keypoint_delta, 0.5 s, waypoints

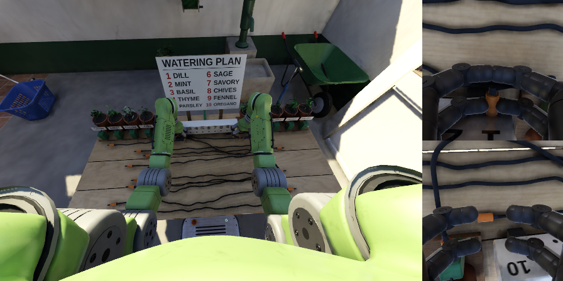R 163 656 435, -14 99 2, -99 -14 -6, 25, tips 18 -20 130, 18 20 130, -18 20 130, -18 -20 131. L -190 688 440, 0 100 1, -100 0 -8, 0, tips 18 3 130, 18 -6 130, -18 -11 129, -18 11 129. Base. Camera 730, 0 85 53, 100 0 0

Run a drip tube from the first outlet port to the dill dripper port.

R500500499504500501496499501t500500500i500500500m500500500r500499500 L500499498478501500522501503t501516501i500486500m500490501r500510501 B500500500
